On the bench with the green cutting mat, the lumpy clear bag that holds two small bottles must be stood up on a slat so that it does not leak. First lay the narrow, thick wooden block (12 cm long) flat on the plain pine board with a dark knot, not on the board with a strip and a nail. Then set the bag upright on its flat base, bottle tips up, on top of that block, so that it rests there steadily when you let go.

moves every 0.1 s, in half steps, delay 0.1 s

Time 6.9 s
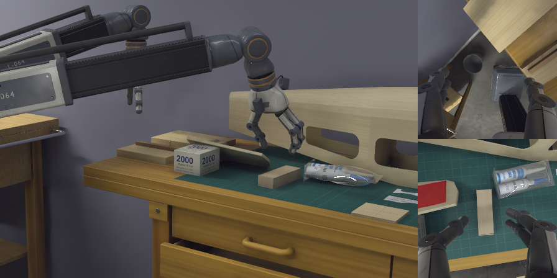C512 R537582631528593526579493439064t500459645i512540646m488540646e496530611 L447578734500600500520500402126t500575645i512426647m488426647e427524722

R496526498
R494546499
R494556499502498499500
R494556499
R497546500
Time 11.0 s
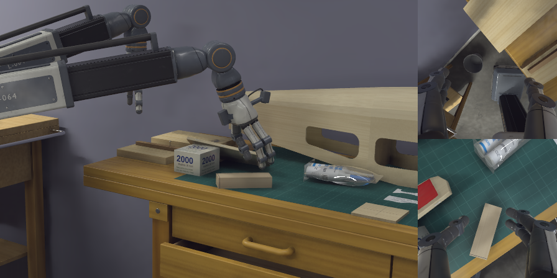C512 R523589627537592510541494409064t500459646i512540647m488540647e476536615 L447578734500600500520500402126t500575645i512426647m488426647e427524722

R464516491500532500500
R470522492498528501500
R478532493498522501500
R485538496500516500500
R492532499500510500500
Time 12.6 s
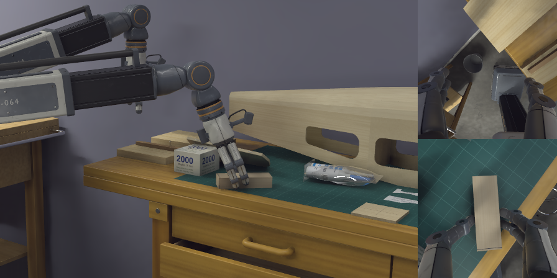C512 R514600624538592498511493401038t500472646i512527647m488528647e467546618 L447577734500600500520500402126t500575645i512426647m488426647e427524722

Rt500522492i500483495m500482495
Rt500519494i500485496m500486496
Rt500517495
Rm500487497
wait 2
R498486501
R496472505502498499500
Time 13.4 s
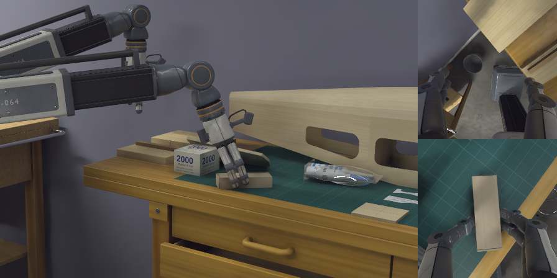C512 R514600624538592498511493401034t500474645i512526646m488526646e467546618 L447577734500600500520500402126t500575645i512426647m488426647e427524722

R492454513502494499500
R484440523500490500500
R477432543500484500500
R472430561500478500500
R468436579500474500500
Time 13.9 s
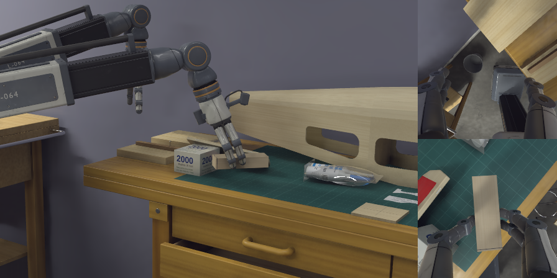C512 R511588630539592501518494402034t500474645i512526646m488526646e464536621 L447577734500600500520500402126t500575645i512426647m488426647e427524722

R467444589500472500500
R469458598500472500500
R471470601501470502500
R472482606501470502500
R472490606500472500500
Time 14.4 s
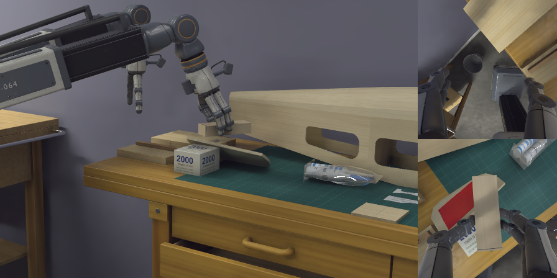C512 R503575657536592511545493411034t500474645i512526646m488526646e459525641 L447577734500600500520500402126t500575645i512426647m488426647e427524722

R469498605502472499500
R468504603502470499500
R466510602502470499500
R465514600500472500500
R466518597501472502500
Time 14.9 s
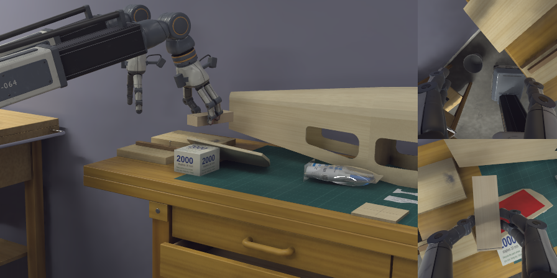C512 R494577685533592520567493426034t500474645i512526646m488526646e455526661 L447577734500600500520500402126t500575645i512426647m488426647e427524722

R466522597501470502500
R468524601502470499500
R469526602502470499500
R472528596502472499500t500519493i500485496m500486496
R477530585501476502500
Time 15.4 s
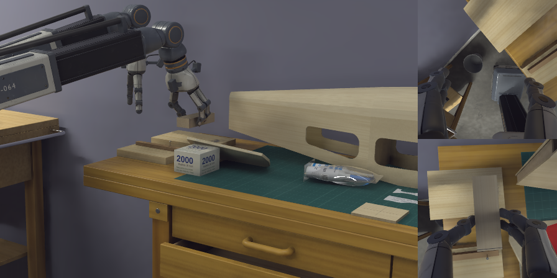C512 R487583710526592528583493444034t500474645i512526646m488526646e453531676 L447577734500600500520500402126t500575645i512426647m488426647e427524722

R479532568501480502500t500517494i500486496m500487496
R485530552502484499500m500487497
R489526530502490499500
R493520515
R496510505500498500500
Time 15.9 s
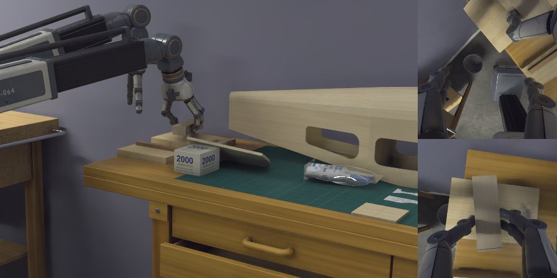C512 R482592727521592532591493459034t500474645i512526646m488526646e452538690 L447577734500600500520500402126t500575645i512426647m488426647e427524722

hold
hold
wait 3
R499496496
hold
hold
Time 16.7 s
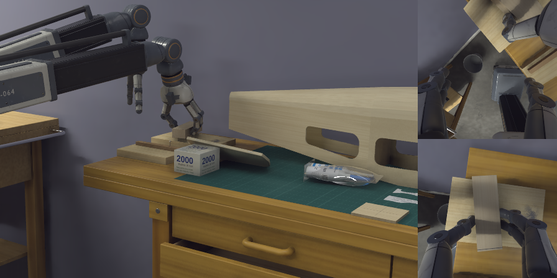C512 R482593728521592532591493460034t500474645i512526646m488526646e452539690 L447577734500600500520500402126t500575645i512426647m488426647e427524722

R499496498
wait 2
R499502498
R499506498
R498508497
R498508497
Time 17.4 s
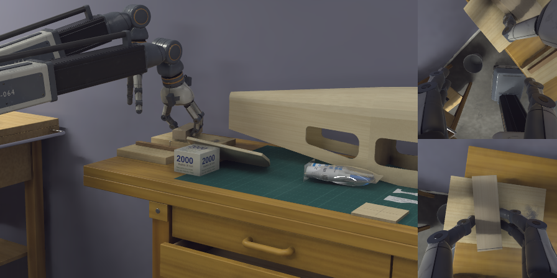C512 R482594728521592532591493460034t500474645i512526646m488526646e452540690 L447577734500600500520500402126t500575645i512426647m488426647e427524722

R499508498
R499496498t500518494m500486496
Rt500520493i500484496m500485496
hold
hold
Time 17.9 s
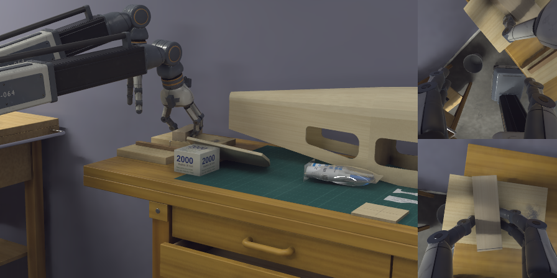C512 R482595727521593532591493460034t500474645i512526646m488526646e452541690 L447577734500600500520500402126t500575645i512426647m488426647e427524722

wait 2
Rt500518494i500486496m500486496
Rt500508498i500493499m500494499
R497498500t500499500i500501500m500501500
Rt500498500i500502500m500502500
Rt500497500i500503500m500503500
Rt500497500i500504500m500504500
Rt500490500i500509500m500510500
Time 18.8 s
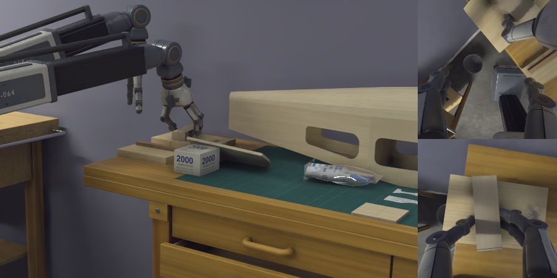C512 R482595728521592532591493459039t500471645i512528647m488527646e452541690 L447577734500600500520500402126t500575645i512426647m488426647e427524722

Rt500483500i500517500m500521500
Rt500477500i500523500m500532499
R499496498t500478500i500522500m500524500
Rm500512500
Rt500490500
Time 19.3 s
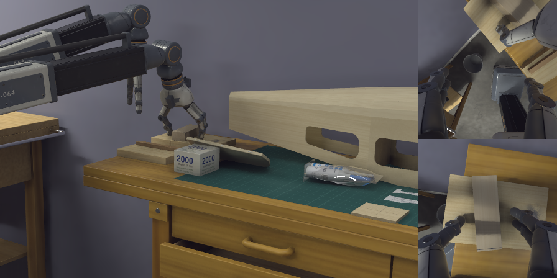C512 R482595728521592532591493459087t500449646i512550647m488556647e452541690 L447577734500600500520500402126t500575645i512426647m488426647e427524722

hold
Rt500498500
Ri500501500
hold
hold
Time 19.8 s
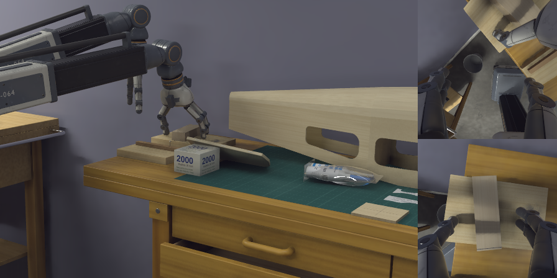C512 R482595728521592532591494460101t500440645i512557647m488558647e452541690 L447577734500600500520500402126t500575645i512426647m488426647e427524722

R500488497t500501500
R501474494502502499500
R507456483506510498500
R513444466508518497500
R520444452509526496500
R526452440513530494500
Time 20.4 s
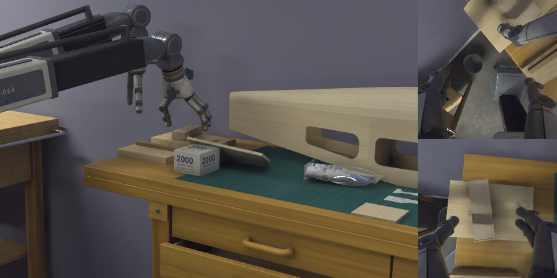C512 R484587724524591533588494453100t500440645i512558647m488558647e452535686 L447577734500600500520500402126t500575645i512426647m488426647e427524722

R534462434514534492500
R538468432514534492500
R543474428511534492500
R549480427510534490500
R554486428510534490500
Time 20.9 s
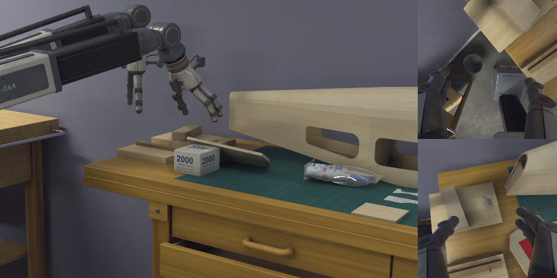C512 R494578707539585534570496429100t500440645i512558647m488558647e451530670 L447577734500600500520500402126t500575645i512426647m488426647e427524722

R558492425510534490500
R559496424509534489500
R562500425508534487500
R559502424508534487500
R555502425508534487500
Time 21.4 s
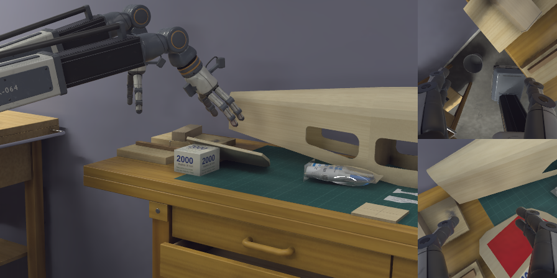C512 R510576688557578527544498410100t500440645i512558647m488558647e455533657 L447577734500600500520500402126t500575645i512426647m488426647e427524722

R552504424507534485500
R553504426505536487500
R551506427505536487500
R550510428504534485500
R550514428501534484500
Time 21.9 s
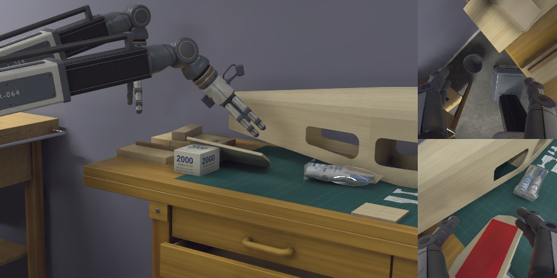C512 R527578666573568509511501401100t500440645i512558647m488558647e461541647 L447577734500600500520500402126t500575645i512426647m488426647e427524722

R549516431501534484500
R548518439501532484500
R545516446501530487500
R541518454500526490500
R537520459499520491500
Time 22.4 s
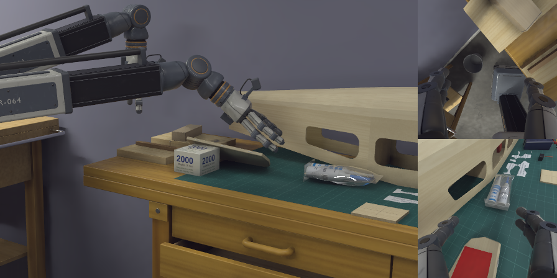C512 R540583649580559487482503402100t500440645i512558647m488558647e470549645 L447577734500600500520500402126t500575645i512426647m488426647e427524722

R529518472498514494500
R520512483
R510506493500502497500
R502500496
R499498498500500500500
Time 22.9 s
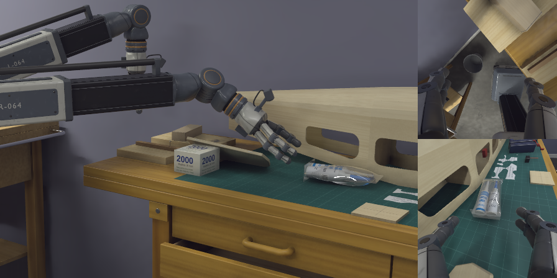C512 R546587644581555480474504404100t500440645i512558647m488558647e475554644 L447577734500600500520500402126t500575645i512426647m488426647e427524722

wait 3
R497496500
hold
hold
R509504499
R523514494
R539524490
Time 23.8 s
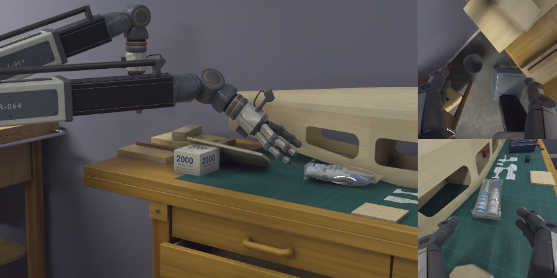C512 R547588644581555480474504404100t500440645i512558647m488558647e475554645 L447577734500600500520500402126t500575645i512426647m488426647e427524722

R548530485
R548528485
R541524486500502500500
R530516491
R521510495
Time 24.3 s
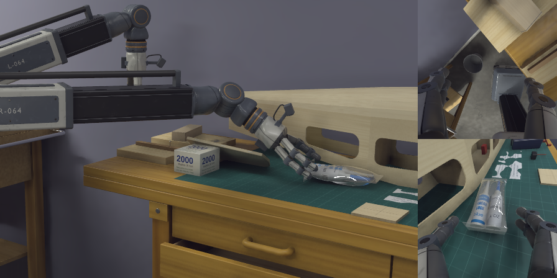C512 R560596640580556479473503404100t500440645i512558647m488558647e488561643 L447577734500600500520500402126t500575645i512426647m488426647e427524722

hold
R502500499
hold
hold
Rt500504500i500497500m500496500
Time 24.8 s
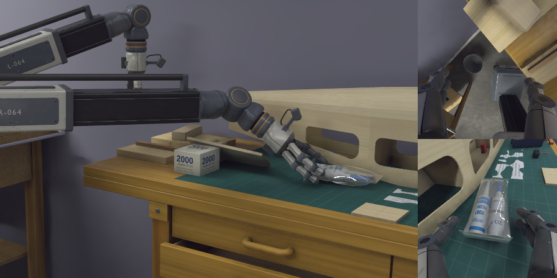C512 R562597640581556479473503404100t500440645i512558647m488558647e490562643 L447577734500600500520500402126t500575645i512426647m488426647e427524722

Rt500512500i500489500m500488500
Ri500489500
Rt500509500i500489500m500489500
Rt500505500i500489500m500488500
Rt500504500i500490500m500490500
Rt500494500i500500499m500500499
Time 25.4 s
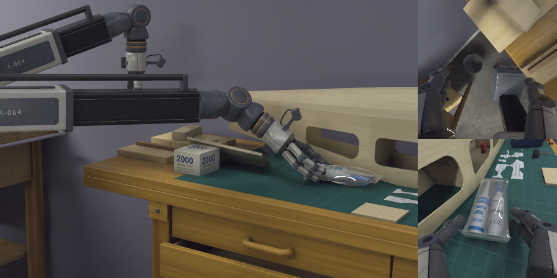C512 R562597640581556479473503404075t500452646i512545647m488543647e490562643 L447577734500600500520500402126t500575645i512426647m488426647e427524722

Rt500502501i500497500m500497500
Rt500510500i500493499m500493499
Rt500518499i500489499m500489499
Ri500488499m500489499
R495496496t500516499i500484499m500484499
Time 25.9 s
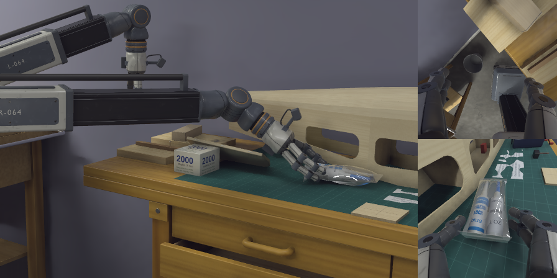C512 R562597640581556479473503404073t500454645i512545647m488543647e490562643 L447577734500600500520500402126t500575645i512426647m488426647e427524722

R488490489i500483498m500483498
R475484478
R456476462500498500500m500484498
R438470450
R419472447500498500500
